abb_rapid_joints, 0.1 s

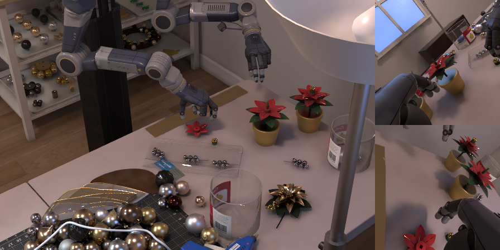R joints 0 -11 -19 102 11 -56 -24, 371 -37 66, 1 1 -100, 78 62 1, 79, tips 15 0 124, 23 94 125, 6 94 125, -10 40 66, -22 39 59. L joints 13 -3 15 97 58 -74 -76, 436 204 124, 28 -25 -93, -69 61 -38, 88, tips 15 5 124, 24 -98 126, 6 -98 126, -10 -40 66, -22 -39 59. Torso joints 654. Base. Camera 1375 -1289 1234, -51 61 -60, 78 62 -3
T_ROB_R: MoveAbsJ [0.3,-11.0,-19.4,101.9,10.7,-56.3,-23.8], vmax, fine, tool0;
T_ROB_R: g_MoveTo 79.3;
T_ROB_R: Set_thumb [15.3,0.0,124.1];
T_ROB_R: Set_index [23.3,94.3,125.4];
T_ROB_R: Set_middle [6.1,94.3,125.2];
T_ROB_R: Set_ring [-9.7,40.0,65.9];
T_ROB_R: Set_little [-21.6,38.9,59.5];
T_ROB_L: MoveAbsJ [12.7,-3.5,15.4,96.6,57.6,-74.4,-76.4], vmax, fine, tool0;
T_ROB_L: g_MoveTo 88.5;
T_ROB_L: Set_thumb [14.5,5.3,124.3];
T_ROB_L: Set_index [24.0,-98.0,125.9];
T_ROB_L: Set_middle [6.2,-98.2,125.6];
T_ROB_L: Set_ring [-9.9,-39.9,65.7];
T_ROB_L: Set_little [-21.7,-38.9,59.2];
Set_torso [654.4];
Set_base [0.0,0.0,0.0];

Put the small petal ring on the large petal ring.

T_ROB_R: MoveAbsJ [0.3,-11.2,-19.2,101.2,11.0,-55.4,-24.2], vmax, fine, tool0;
T_ROB_R: g_MoveTo 79.4;
T_ROB_R: Set_thumb [15.2,0.0,124.1];
T_ROB_R: Set_index [23.5,94.7,125.9];
T_ROB_R: Set_middle [6.1,94.1,125.2];
T_ROB_R: Set_ring [-9.8,40.0,65.2];
T_ROB_R: Set_little [-21.2,38.9,58.8];
T_ROB_L: MoveAbsJ [12.7,-3.6,15.4,96.8,57.6,-74.4,-76.2], vmax, fine, tool0;
T_ROB_L: Set_thumb [14.6,5.8,124.3];
T_ROB_L: Set_index [24.0,-98.1,125.9];
T_ROB_L: Set_middle [6.1,-98.9,125.5];
T_ROB_L: Set_ring [-9.9,-39.9,65.8];
T_ROB_L: Set_little [-21.6,-38.8,59.2];
